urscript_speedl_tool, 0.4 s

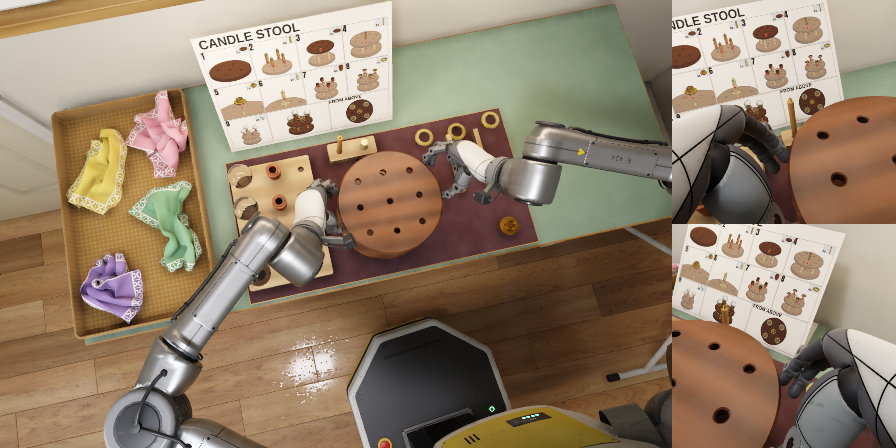R 225 946 275, -39 91 -17, -34 3 94, 63, tips 12 10 134, 25 92 135, 6 86 135, -11 44 70. L 4 946 203, 41 91 9, 29 -3 -96, 62, tips 12 -11 134, 24 -90 135, 7 -86 135, -11 -44 70. Base. Camera 1087, 0 98 18, 100 0 0

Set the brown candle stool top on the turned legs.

speedl(in_tool([-0.006, 0.000, 0.025, 0.00, 0.00, 0.00]), a=5) # right
rq_move(137) # right
set_thumb([0.000, 0.000, 0.000]) # right
set_index([0.000, 0.000, 0.000]) # right
set_middle([0.000, 0.000, 0.000]) # right
set_ring([0.000, 0.000, 0.000]) # right
speedl(in_tool([-0.016, 0.003, 0.020, 0.00, -0.02, 0.01]), a=5) # left
rq_move(141) # left
set_thumb([0.000, 0.000, 0.000]) # left
set_index([0.000, 0.000, 0.000]) # left
set_middle([0.000, 0.000, 0.000]) # left
set_ring([0.000, 0.000, 0.000]) # left
set_base([0.000, 0.000, 0.000])
